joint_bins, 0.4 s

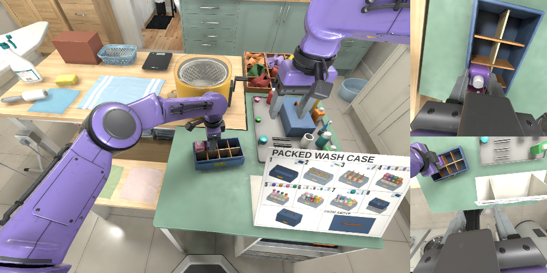R joints 163 30 32 106 -8 -92 63, 449 -199 382, 0 0 -100, 0 -100 0, 56. L joints 99 -9 45 51 -30 -73 -15, 579 -28 78, 0 0 -100, -99 -13 0, 38. Torso joints 790. Base. Head 0 52. Camera 126 0 698, 62 0 -79, 0 -100 0

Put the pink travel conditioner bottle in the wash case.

127 128 128 127 128 128 128 153 127 127 128 126 128 127 127 158 128 128 128 128 128 128
